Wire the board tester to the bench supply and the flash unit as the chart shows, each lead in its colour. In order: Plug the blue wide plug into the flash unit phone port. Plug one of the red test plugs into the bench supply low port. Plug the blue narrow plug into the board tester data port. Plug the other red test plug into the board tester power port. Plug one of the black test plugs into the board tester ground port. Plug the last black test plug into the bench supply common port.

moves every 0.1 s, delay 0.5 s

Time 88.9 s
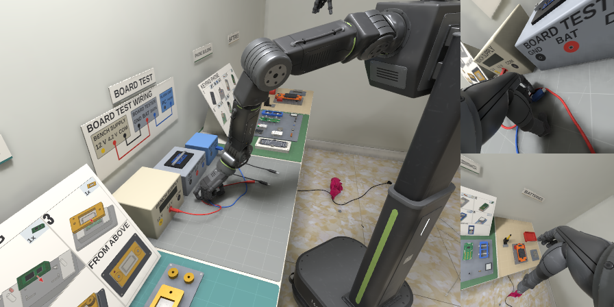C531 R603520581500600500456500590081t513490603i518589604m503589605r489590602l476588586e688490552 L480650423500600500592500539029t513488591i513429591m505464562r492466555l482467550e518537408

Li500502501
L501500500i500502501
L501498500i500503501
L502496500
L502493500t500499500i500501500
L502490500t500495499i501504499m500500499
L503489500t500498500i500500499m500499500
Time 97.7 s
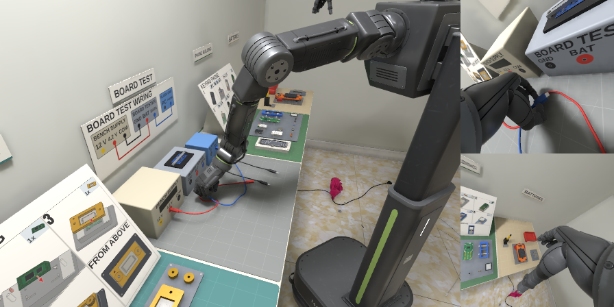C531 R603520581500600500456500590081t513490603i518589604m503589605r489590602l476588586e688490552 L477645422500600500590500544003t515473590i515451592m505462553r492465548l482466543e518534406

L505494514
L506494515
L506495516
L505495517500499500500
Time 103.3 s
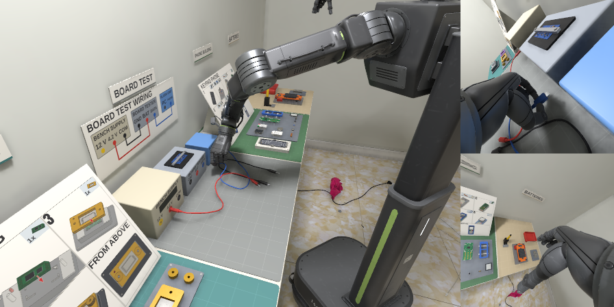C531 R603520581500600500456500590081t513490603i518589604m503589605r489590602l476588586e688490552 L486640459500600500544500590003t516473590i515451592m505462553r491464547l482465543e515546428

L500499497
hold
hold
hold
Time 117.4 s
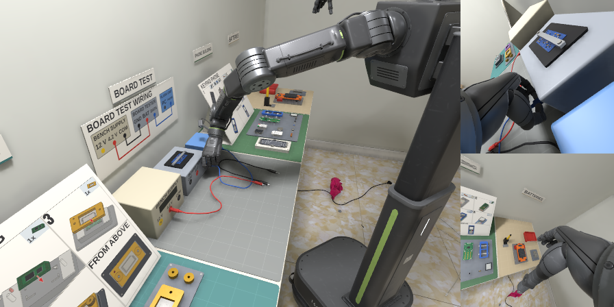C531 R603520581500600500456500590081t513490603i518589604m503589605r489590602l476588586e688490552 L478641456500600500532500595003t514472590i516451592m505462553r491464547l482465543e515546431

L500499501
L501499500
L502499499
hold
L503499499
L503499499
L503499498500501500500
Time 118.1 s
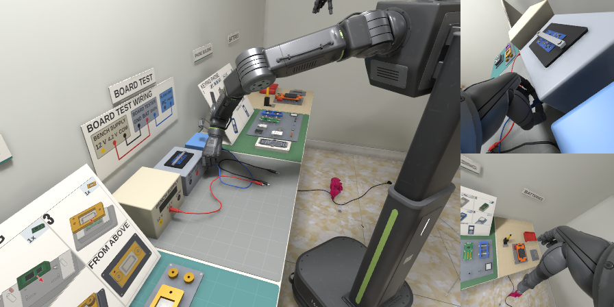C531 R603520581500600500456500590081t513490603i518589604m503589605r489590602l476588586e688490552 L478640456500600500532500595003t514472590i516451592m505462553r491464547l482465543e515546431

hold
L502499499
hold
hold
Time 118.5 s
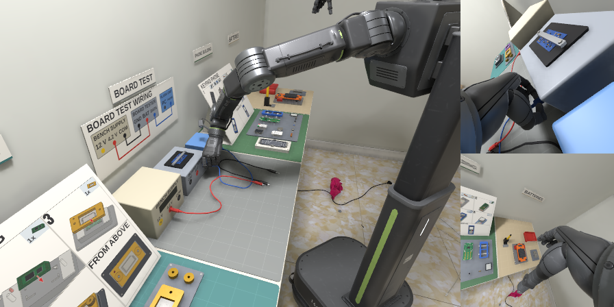C531 R603520581500600500456500590081t513490603i518589604m503589605r489590602l476588586e688490552 L478641456500600500532500595003t515472590i516451592m505462553r491464547l482465543e514546431

hold
hold
hold
hold
Lt501489495i501511494
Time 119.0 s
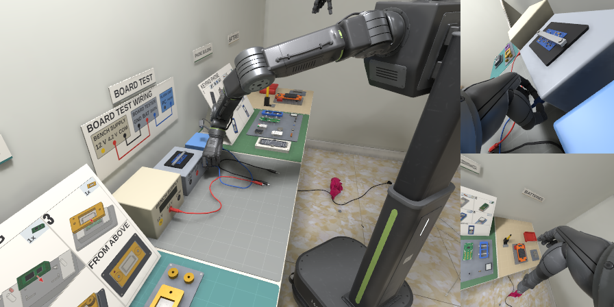C531 R603520581500600500456500590081t513490603i518589604m503589605r489590602l476588586e688490552 L478641456500600500533500594003t516472590i516452592m505462553r491464547l482465543e514546430

L501499500
L500499500i502511493
hold
L499498500
hold
L499499501
L498499501
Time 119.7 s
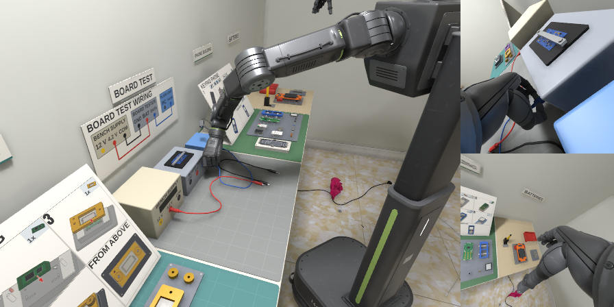C531 R603520581500600500456500590081t513490603i518589604m503589605r489590602l476588586e688490552 L478641456500600500533500594003t516472590i515452592m505462553r491464547l482465543e514546430

hold
L498499501
hold
L498499502
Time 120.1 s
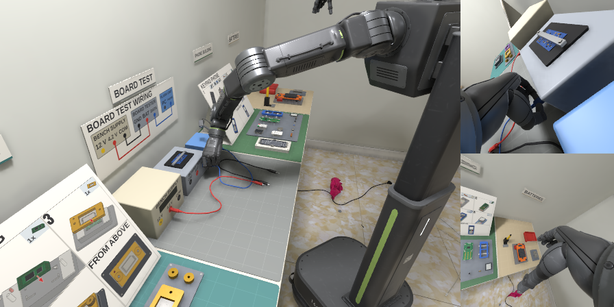C531 R603520581500600500456500590081t513490603i518589604m503589605r489590602l476588586e688490552 L478641456500600500533500594003t515472590i515452592m505462553r491464547l482465543e515546431

hold
L498499502
hold
L498499502
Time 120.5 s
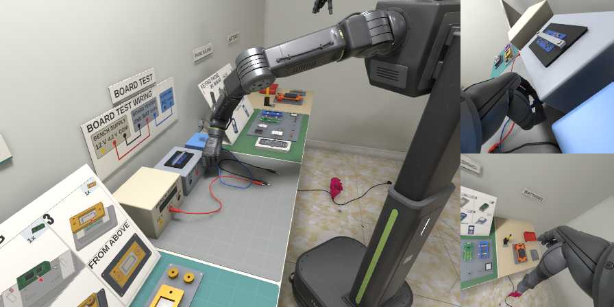C531 R603520581500600500456500590081t513490603i518589604m503589605r489590602l476588586e688490552 L478641456500600500533500595002t514472590i515452592m505462553r491464547l482465543e515546431

hold
L498499503
hold
L497499503
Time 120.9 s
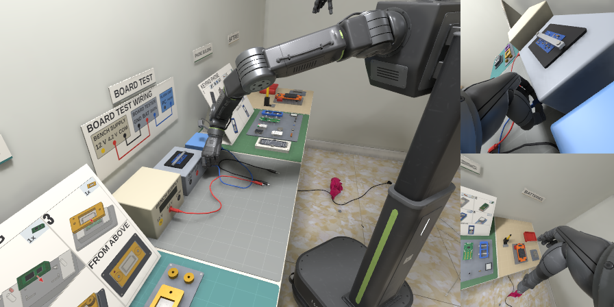C531 R603520581500600500456500590081t513490603i518589604m503589605r489590602l476588586e688490552 L477641456500600500533500595002t514472590i515452591m505462553r491464547l482465543e515546431

hold
L497500503
Lt504489495
hold
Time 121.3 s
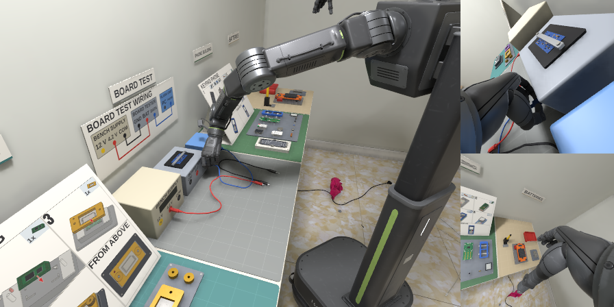C531 R603520581500600500456500590081t513490603i518589604m503589605r489590602l476588586e688490552 L477640456500600500533500595002t513472590i515452592m505462553r491464547l482465543e515546432

L497500502
hold
hold
hold
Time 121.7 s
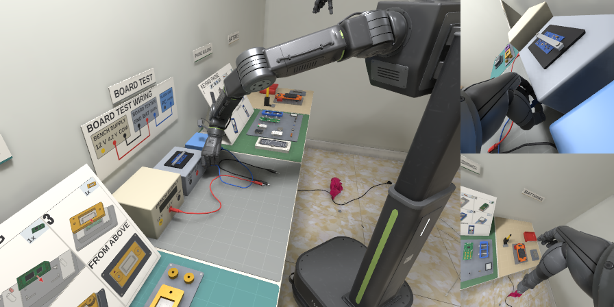C531 R603520581500600500456500590081t513490603i518589604m503589605r489590602l476588586e688490552 L477640456500600500533500595002t513471590i515451592m505462553r491464547l482465543e515546432

hold
hold
Lt505488494i503513493
L497500503500499500500
L497500503500498500500
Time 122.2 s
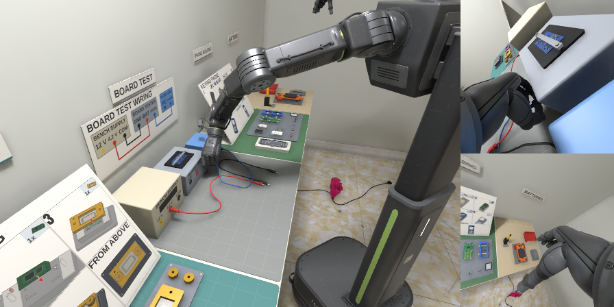C531 R603520581500600500456500590081t513490603i518589604m503589605r489590602l476588586e688490552 L477640456500600500533500595002t513471590i515451592m505462553r491464547l482465543e515546432

L496500503i503513492e499499508
L496500503501498500500
L496500503501497500500
hold
L496500502500498499500
Le499499508
L496499502500498500500
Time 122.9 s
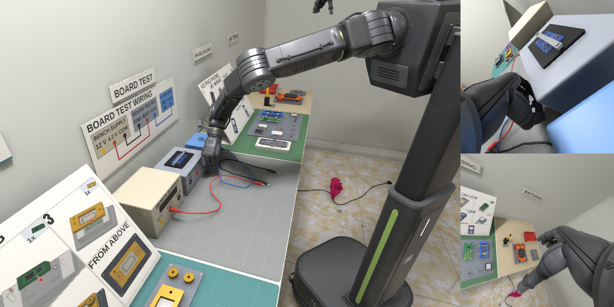C531 R603520581500600500456500590081t513490603i518589604m503589605r489590602l476588586e688490552 L477641457500600500531500595002t514471590i515451592m505462553r491464547l482465543e515547433

hold
hold
hold
hold
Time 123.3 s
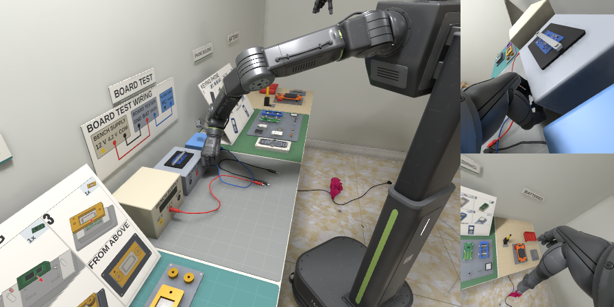C531 R603520581500600500456500590081t513490603i518589604m503589605r489590602l476588586e688490552 L476641457500600500528500596002t514471590i515451592m505462553r491464547l482465543e514546434

hold
hold
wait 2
L498499502t505489494i503512493
L499499501
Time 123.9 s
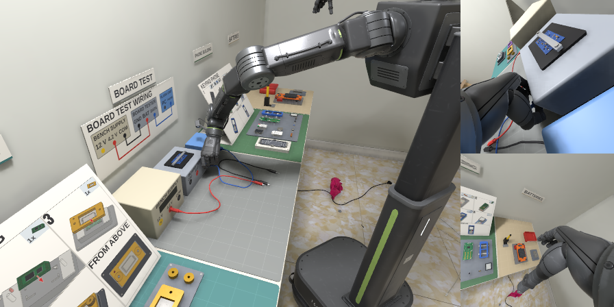C531 R603520581500600500456500590081t513490603i518589604m503589605r489590602l476588586e688490552 L476641457500600500526500596002t514471590i515451592m505462553r491464547l482465543e514546435

L500499500t504490495i502511494
L501499500
L502498499
L502498499t504491496
L502498498
hold
L503498499
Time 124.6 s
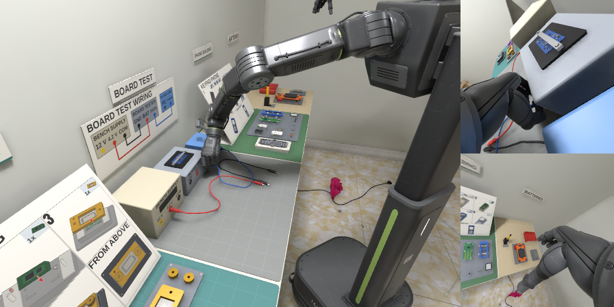C531 R603520581500600500456500590081t513490603i518589604m503589605r489590602l476588586e688490552 L477641457500600500526500596002t515471590i515451592m505462553r491464547l482465543e514546435

L503499499
hold
L502499499
hold
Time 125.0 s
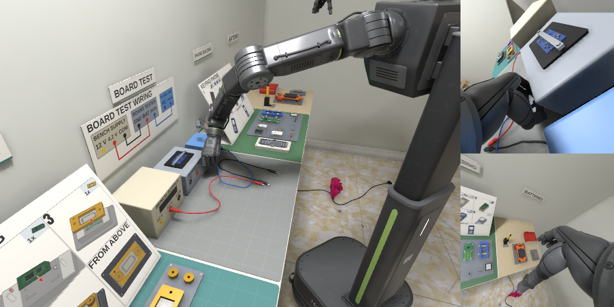C531 R603520581500600500456500590081t513490603i518589604m503589605r489590602l476588586e688490552 L477641457500600500527500596002t516472590i515452592m505462553r491464547l482465543e514545434

hold
hold
hold
hold
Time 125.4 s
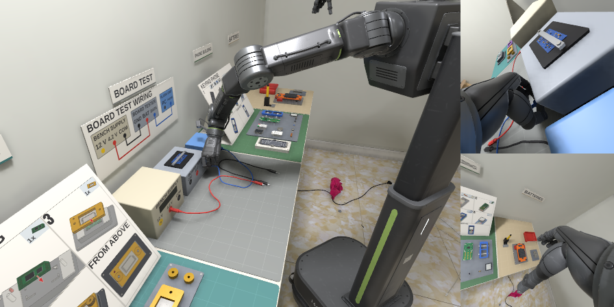C531 R603520581500600500456500590081t513490603i518589604m503589605r489590602l476588586e688490552 L477641456500600500527500596002t517472590i516452592m505462553r491464547l482465543e514545434

hold
L501499499t500492497i501507497
Lt500497499i500503499
Lt500501500i500499500
Lt501501500
Lt501502500i500498500
Lt501502500i500498500
Lt500505500i499493500m500500501r500501501l500500501
Lt498506501i499492500m500501505l500500502
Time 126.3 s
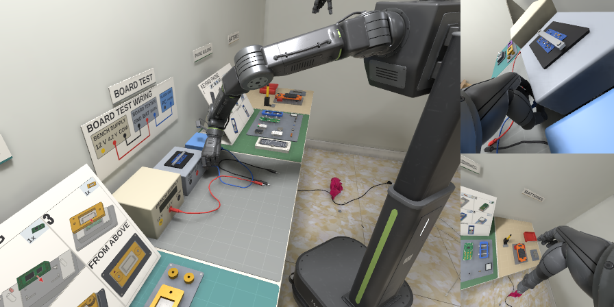C531 R603520581500600500456500590081t513490603i518589604m503589605r489590602l476588586e688490552 L477641456500600500527500596003t516472590i515452592m505462553r491464547l482465543e514545434

Lt498503500m500502506r500502505l500501503
Lm500501506r500501504l501502505
Lt499499499m500500505
Lr500500502l500500502
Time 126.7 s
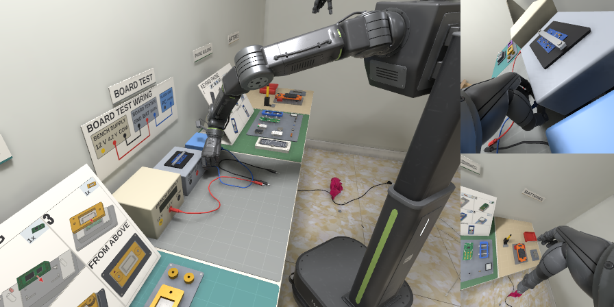C531 R603520581500600500456500590081t513490603i518589604m503589605r489590602l476588586e688490552 L477641456500600500526500596007t517475591i515450592m505462553r491464547l482465543e514545434

Ll500500501
Lm500500501r500500502l500500501
hold
Lr500500502
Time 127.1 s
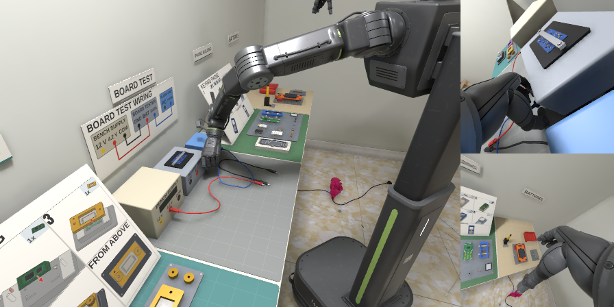C531 R603520581500600500456500590081t513490603i518589604m503589605r489590602l476588586e688490552 L477641456500600500526500596014t515480591i514442592m505464558r491466551l482466546e514545434

Ll501500501
L501497500
L501496500
L502494499
L502494499
L502493499
L502492499e499494500
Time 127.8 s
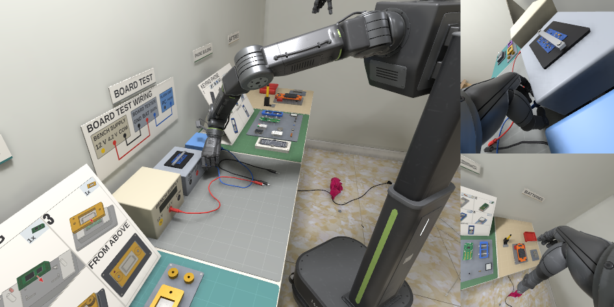C531 R603520581500600500456500590081t513490603i518589604m503589605r489590602l476588586e688490552 L477641456500600500526500596014t514479590i514442592m505464562r491466555l482467549e514545434

L503492499
L504492499
L504492499
L505491499e499493498
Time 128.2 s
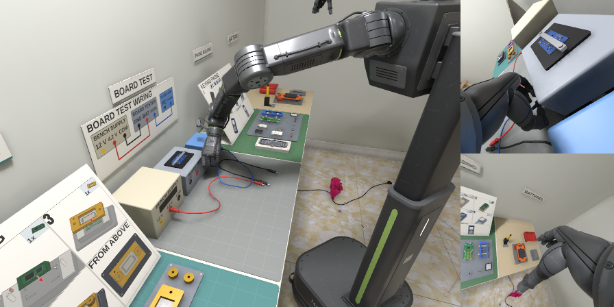C531 R603520581500600500456500590081t513490603i518589604m503589605r489590602l476588586e688490552 L477640456500600500526500596014t514479590i514442592m505464562r491466555l482467550e514544433

L505491498500499500500
L506491498500497500500
L507491498500493500500e498494501
L507491498500488500500
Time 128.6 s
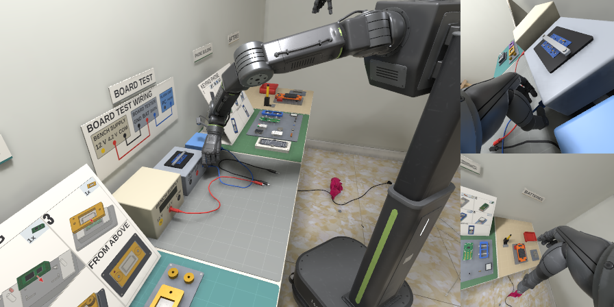C531 R603520581500600500456500590081t513490603i518589604m503589605r489590602l476588586e688490552 L478637456500600500527500596014t514479590i514442592m505464562r491466555l482467550e514542432

L508491497500484500500
L509492496500482500500e499494505
L509493496500481500500
L510493497500481500500e498491509
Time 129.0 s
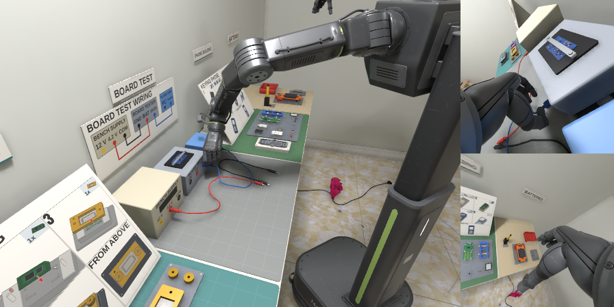C531 R603520581500600500456500590081t513490603i518589604m503589605r489590602l476588586e688490552 L479635456500600500525500597014t514479590i514442592m505464562r491466555l482467550e513540431

L510493497500480500500
L511493497500480500500e498492507
L512494496500479499500
L512495496500479499500e499494505
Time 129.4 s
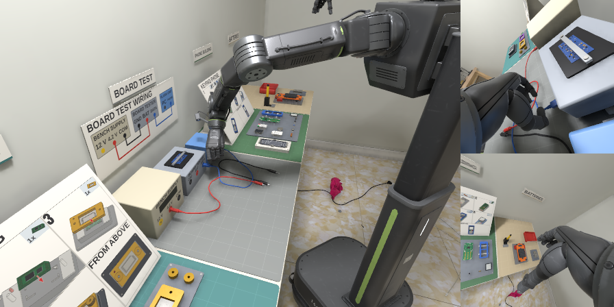C531 R603520581500600500456500590081t513490603i518589604m503589605r489590602l476588586e688490552 L481632455500600500509500600014t514479590i514442592m505464562r491466555l482467550e513538431

L513495495500478500500
L513496495500478500500
L513496495500478500500e500497497
L513497495500478499500
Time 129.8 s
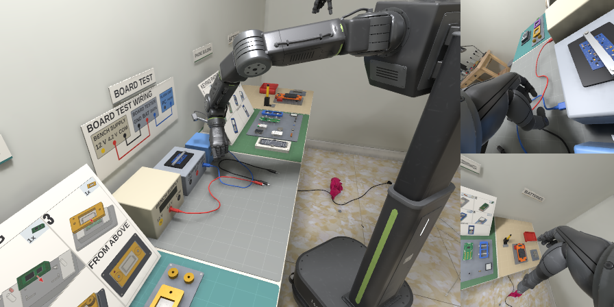C531 R603520581500600500456500590081t513490603i518589604m503589605r489590602l476588586e688490552 L484630454500600500486500599014t514479590i514442592m505464562r491466555l482467550e512535432

L512497495500477500500
L513497495500477500500
L513497495500477500500
L514498495500477499500
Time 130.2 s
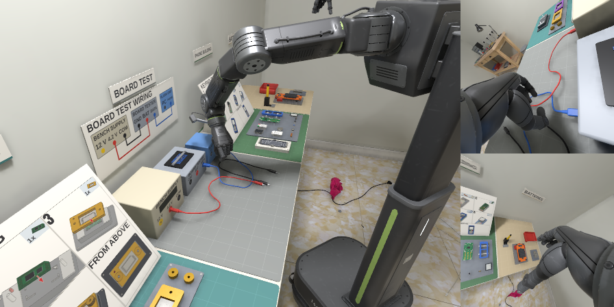C531 R603520581500600500456500590081t513490603i518589604m503589605r489590602l476588586e688490552 L488629452500600501461499592014t514479590i514442592m505464562r491466555l482467550e512534432

L514498495500476499500
L514498495500476500500
L514499495500476500500
L514499495500477500500
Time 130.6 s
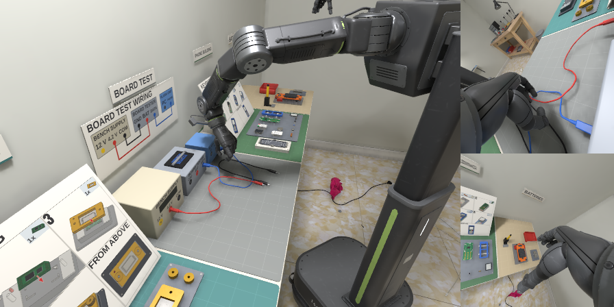C531 R603520581500600500456500590081t513490603i518589604m503589605r489590602l476588586e688490552 L492628451499600500438499578014t514479590i514442592m505464562r491466555l482467550e512533429

L514500495500477500500
L514500495501476500500
L514500495501476500500t500498500i500501499
L514500495501476500500t500497499i500504498
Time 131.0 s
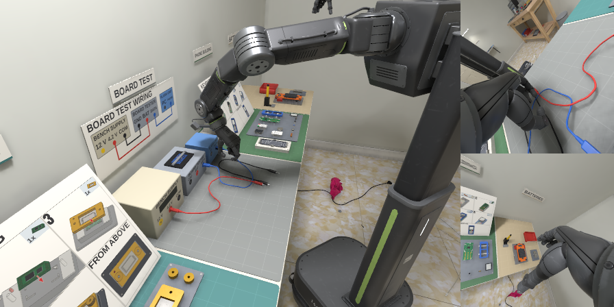C531 R603520581500600500456500590081t513490603i518589604m503589605r489590602l476588586e688490552 L496628449500600500419500558014t514479590i514442592m505464562r491466555l482467550e513533425

L513501495500477500500t500498500i500503500
L513501495500477499500i500502500
L513501495500477499500t501495499i501504499m500500498r500500499l500500498
L513501495500477500500t500501500i500501500m500500501r500500501l500501500
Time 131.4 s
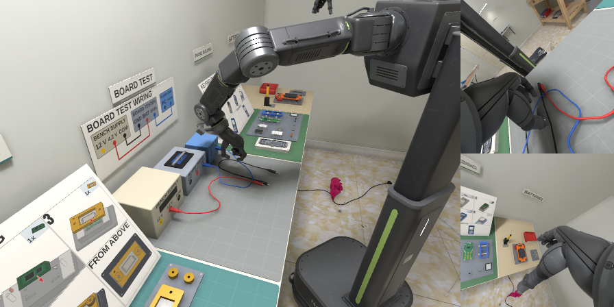C531 R603520581500600500456500590081t513490603i518589604m503589605r489590602l476588586e688490552 L501628448499600500406500533014t514479590i514442592m505464562r491466555l482467550e514532419

L513502495500477500500t500497499i501504499m500500499r500500499l500500499
L513502495500477500500t500501501i500499501m500500501r500500501l500500501
L513503495501478500500t500499500i500502500
L513503496501478500500t500501501i499498501
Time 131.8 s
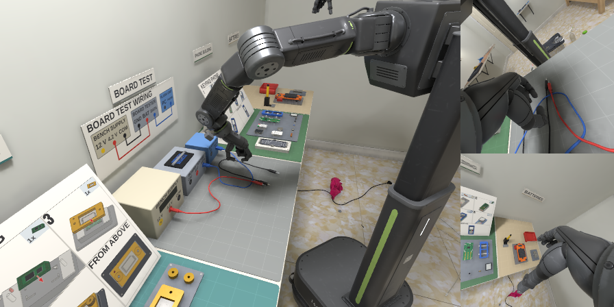C531 R603520581500600500456500590081t513490603i518589604m503589605r489590602l476588586e688490552 L505629446499600500400499506010t514477590i514445591m505464562r491466555l482467550e516532413

L512503495501479500500
L512504495500479500500
L511504496500479500500
L511504496500479500500
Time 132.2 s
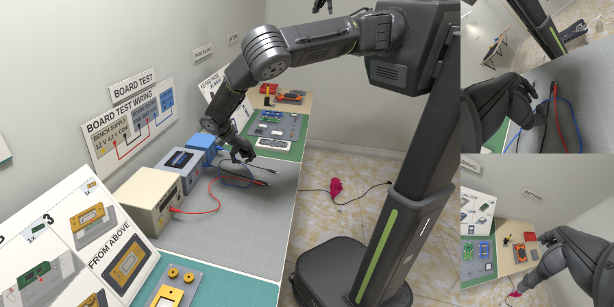C531 R603520581500600500456500590081t513490603i518589604m503589605r489590602l476588586e688490552 L509630444500600499402500478006t515474590i515448591m505464561r491466555l482467549e518531406

L511504496500480500500
L510505496500481500500
L509505496501481500500e503496494
L509505497501481500500
